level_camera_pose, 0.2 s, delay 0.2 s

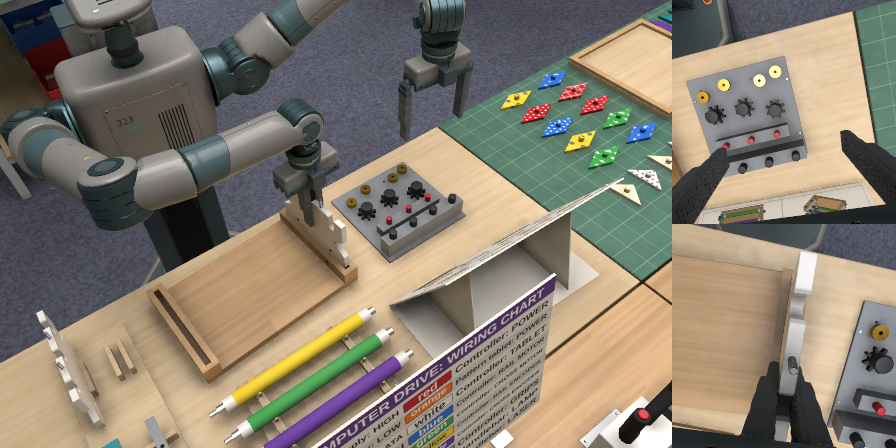R -102 933 816, 2 100 -2, 78 0 62, 12. L 161 816 973, 0 100 0, 87 0 49, 128. Base. Camera 1902, -4 76 65, 100 6 0
R475733454502600498578500562012 L540704493500600500587500549128 B500500500

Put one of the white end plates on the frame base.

R475734454501600500579499562000
